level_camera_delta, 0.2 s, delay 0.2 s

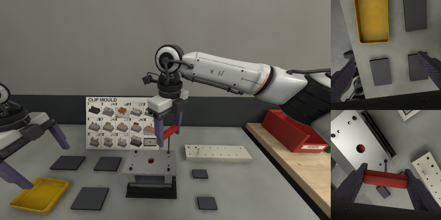R 13 290 296, 0 100 1, 70 -1 71, 75. L -397 347 230, 0 100 0, 3 0 100, 128. Base. Camera 526, 0 51 86, 100 0 0

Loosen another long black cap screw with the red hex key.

R500496500499515501490 L500500500
